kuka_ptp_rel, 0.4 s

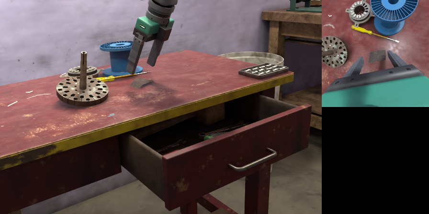R joints 90 54 10 34 -17 56 -6, 130 -758 820, 17 -40 -90, -92 -38 0, 85. Torso joints 359. Camera 611 101 1049, -50 -80 -34, -84 55 -6

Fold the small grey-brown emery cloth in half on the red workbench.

PTP_REL {A1 0.17, A2 3.82, A3 -1.89, A4 -2.50, A5 -0.63, A6 1.31, A7 0.63}
GRIP(64.1)
